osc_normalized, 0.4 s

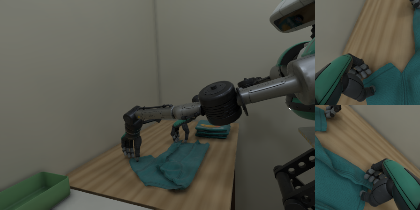R 563 -161 822, -2 0 -100, 100 -1 -2, 30, tips 14 24 124, 21 70 125, 4 70 125, -13 70 122, -28 72 109. L 693 73 818, -4 5 -100, -67 74 6, 30, tips 15 -24 124, 21 -69 126, 4 -69 126, -13 -70 122, -28 -71 110. Base. Camera 269 765 1160, 40 -90 -15, -91 -40 -6

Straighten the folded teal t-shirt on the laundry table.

[-0.001, 0.001, -0.017, 0.014, -0.003, -0.014, 0.37, 0.000, 0.000, 0.000, 0.000, 0.000, 0.000, 0.000, 0.000, 0.000, 0.000, 0.000, 0.000, 0.000, 0.000, 0.000, 0.001, -0.002, -0.018, 0.003, 0.014, 0.014, 0.37, 0.000, 0.000, 0.000, 0.000, 0.000, 0.000, 0.000, 0.000, 0.000, 0.000, 0.000, 0.000, 0.000, 0.000, 0.000, 0.000, 0.000, 0.000]
